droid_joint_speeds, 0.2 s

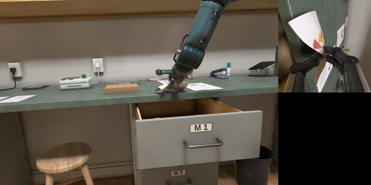R joints 4 -78 65 91 -93 60 154, 502 327 241, 90 0 -44, 44 0 90, 0, tips 0 -7 121, 10 5 122, -10 5 122. Torso joints 657. Camera -228 532 336, 98 -8 -18, -9 -99 -5

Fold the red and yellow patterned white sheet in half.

[-0.01, -0.04, 0.16, -0.06, -0.04, 0.05, 0.15, 1.00, 0.000, 0.000, 0.000, 0.000, 0.000, 0.000, 0.000, 0.000, 0.000, 0.000]
